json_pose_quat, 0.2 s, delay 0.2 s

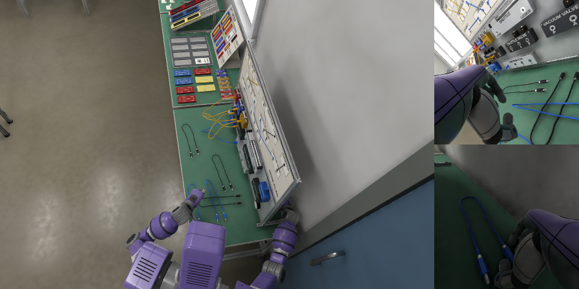R 705 -230 1, 13 47 -87, 96 -27 -1, 16, tips 17 25 106, 17 69 108, 6 44 74, -10 40 66. L 484 162 139, 35 -3 -94, -93 9 -35, 11, tips 17 -29 107, 18 -65 108, 7 -44 74, -10 -41 66. Base. Camera -19 -21 1576, 50 14 -85, 39 -92 8
{"right": {"position": [0.705, -0.230, 0.001], "rotation": [0.156, -0.773, -0.582, -0.198], "gripper": 0.016, "thumb": [0.017, 0.025, 0.106], "index": [0.017, 0.069, 0.108], "middle": [0.006, 0.044, 0.074], "ring": [-0.010, 0.040, 0.066]}, "left": {"position": [0.484, 0.162, 0.139], "rotation": [0.120, -0.663, 0.728, -0.129], "gripper": 0.011, "thumb": [0.017, -0.029, 0.107], "index": [0.018, -0.065, 0.108], "middle": [0.007, -0.044, 0.074], "ring": [-0.010, -0.041, 0.066]}, "base": [0.000, 0.000, 0.000]}

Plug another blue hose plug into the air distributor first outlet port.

{"right": {"position": [0.706, -0.230, -0.003], "rotation": [0.155, -0.774, -0.582, -0.198]}, "left": {"index": [0.017, -0.065, 0.108]}}
